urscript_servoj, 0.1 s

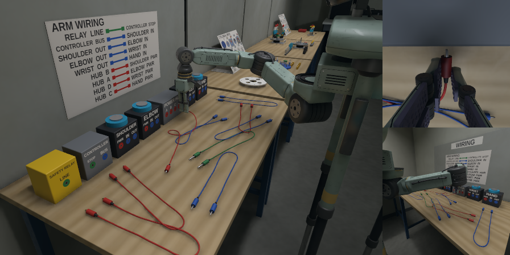R joints 53 101 -83 92 102 -96 41, 759 -52 59, -1 0 -100, -1 -100 0, 12. Torso joints 618. Base. Camera 203 954 547, 41 -79 -46, -89 -46 0
servoj([0.9229, 1.7636, -1.4534, 1.6100, 1.7779, -1.6809, 0.7197])
rq_move(229)
set_torso([0.618])
set_base([0.000, 0.000, 0.0000])

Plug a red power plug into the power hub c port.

servoj([0.9103, 1.7582, -1.4596, 1.5990, 1.7637, -1.6744, 0.7101])
rq_move(254)
set_base([0.000, 0.000, -0.0001])
